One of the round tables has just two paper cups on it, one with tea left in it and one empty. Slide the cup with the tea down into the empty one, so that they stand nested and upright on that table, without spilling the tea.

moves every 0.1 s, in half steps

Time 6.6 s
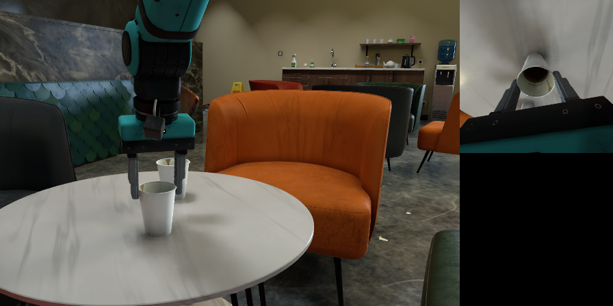C513 R469555398494599516407500464060

R500498500500500500509
R500498500500500500497
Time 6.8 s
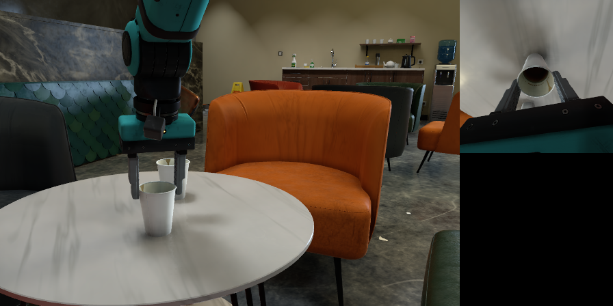C513 R469555398494599516407500464060

hold
hold
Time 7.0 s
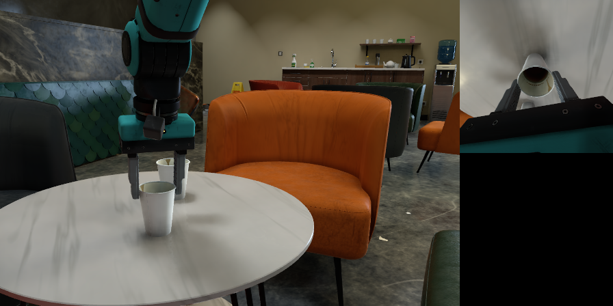C513 R469555398494599516407500464059

R502488500502500500496
R502478500502500500509
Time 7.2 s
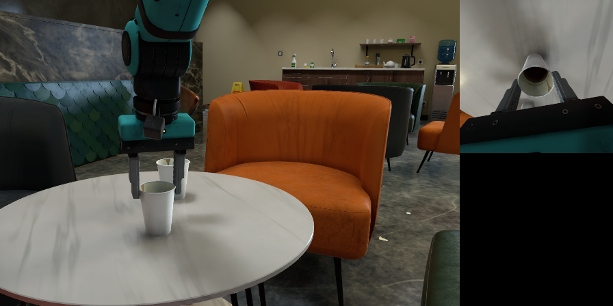C513 R469555399494599516407501464057

R502458506500500500497
R502442512500500500496
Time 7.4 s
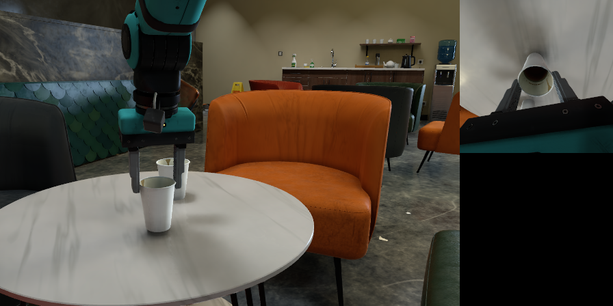C513 R469552399494598516407501464057

R501426530500500500509
R501418544500500502497
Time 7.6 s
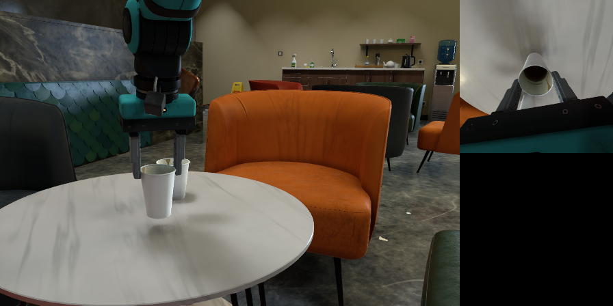C513 R469546401494598516407501464057

R501422562
R502428574500500500496
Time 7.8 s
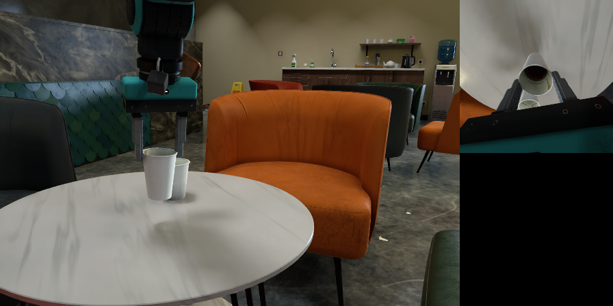C513 R470540407494599516407500464056

R502440584500500500509
R502448590500500500509
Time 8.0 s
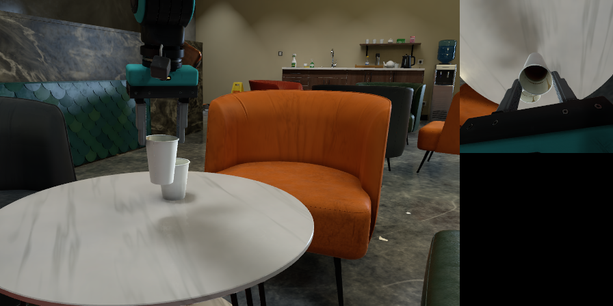C513 R470535414494599516407500464056

R502458596
R502470600502500500500
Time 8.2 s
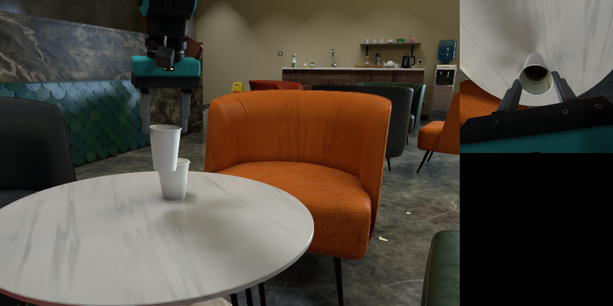C513 R470532422494599516407500464056

R502480600
R502488596
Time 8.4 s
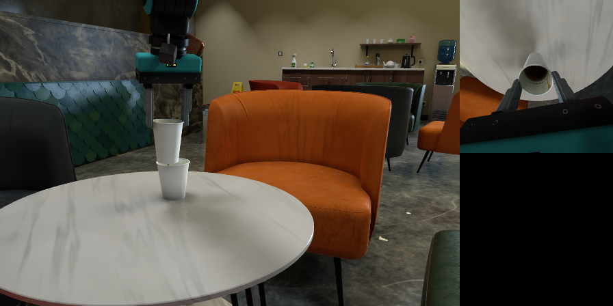C513 R470530430494599516407500464056

R502496584
R502502570
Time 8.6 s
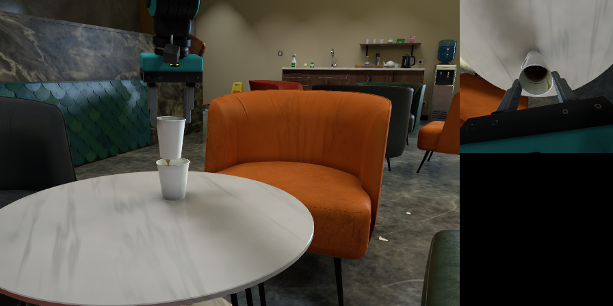C513 R470530437494599516407500464056

R501506548
R501506532
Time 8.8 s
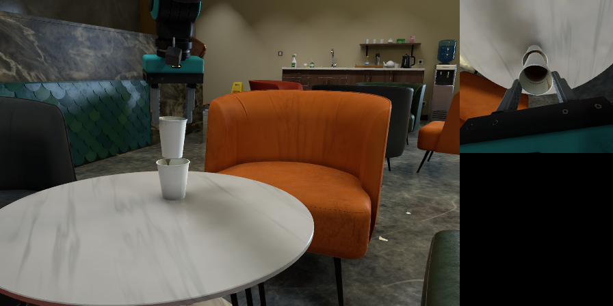C513 R470531441494598516407500464056

hold
hold
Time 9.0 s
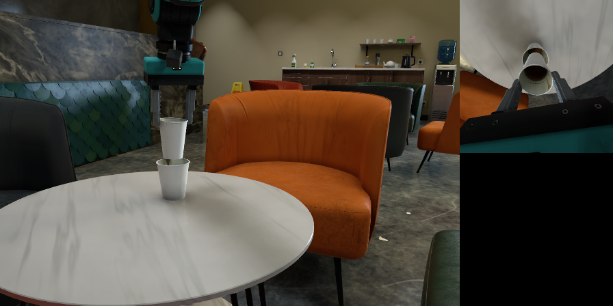C513 R470532443494598516407500464056

hold
hold
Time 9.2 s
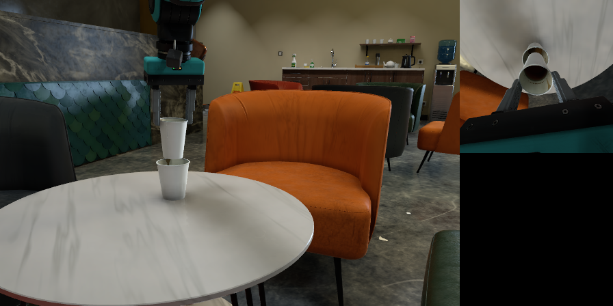C513 R470532443494598516407500464056

R500504500
R498514502
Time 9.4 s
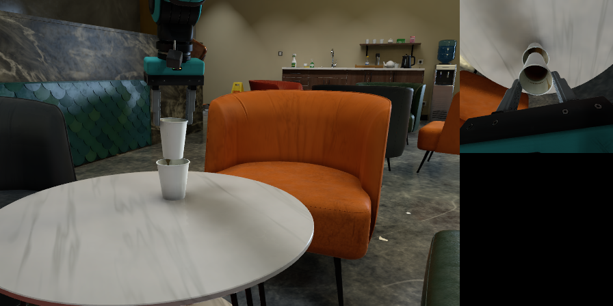C513 R470532443494598517407500464056

R498532502
R498546502
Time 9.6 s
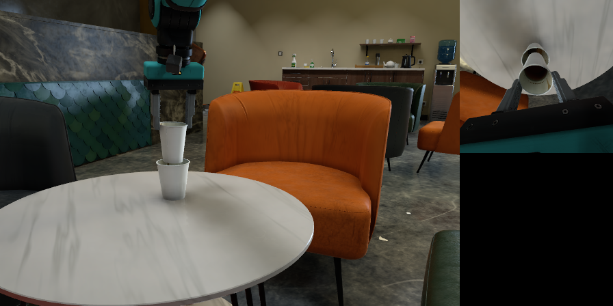C513 R470535443494598516407500464056

R500556500
R500556500
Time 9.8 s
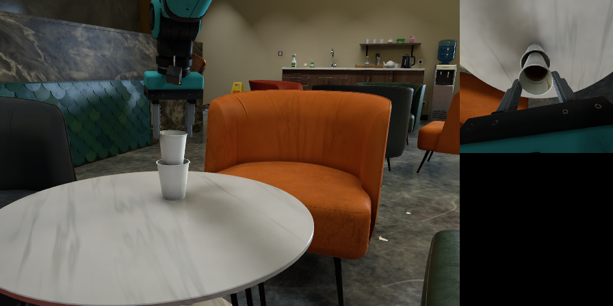C513 R470540443494598516407500464056

R500548498
R500538498
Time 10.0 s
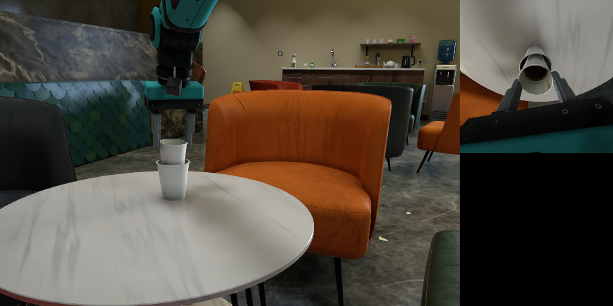C513 R470544443494598516407500464056

R500526498
R500518498
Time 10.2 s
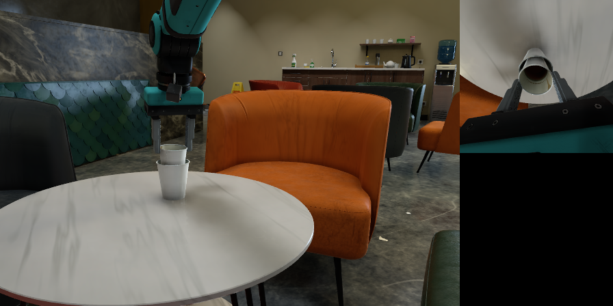C513 R470547443494598516407500464056

R500514498
R502510498
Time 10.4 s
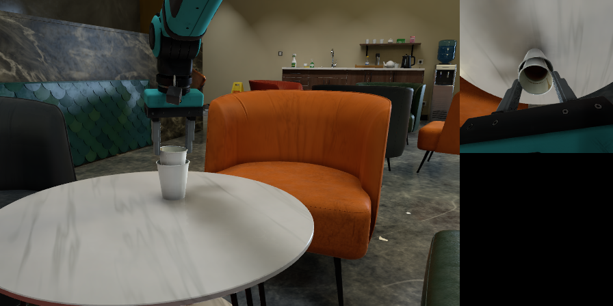C513 R470547443494598517407500464056

hold
hold
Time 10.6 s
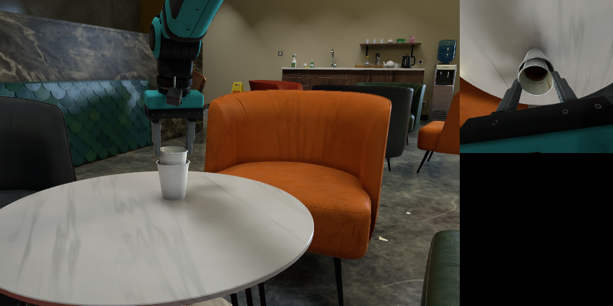C513 R470548443494598517407500464056

R500504498
hold
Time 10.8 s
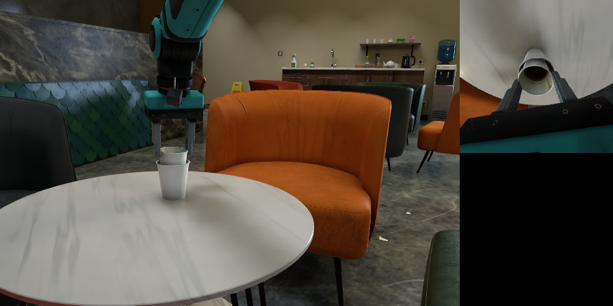C513 R470548443494598517407500464056

hold
R502496498
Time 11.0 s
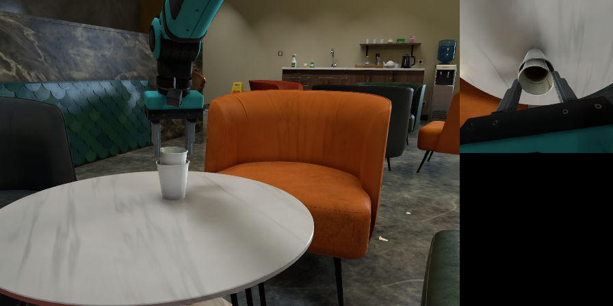C513 R470548443494598517407500464057

hold
R502496498500500500509
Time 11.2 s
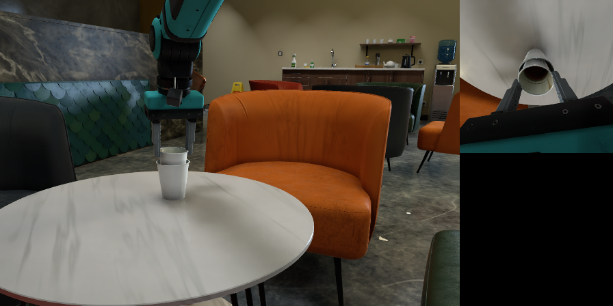C513 R470548443494598517407500464057

hold
R500496498500500500529
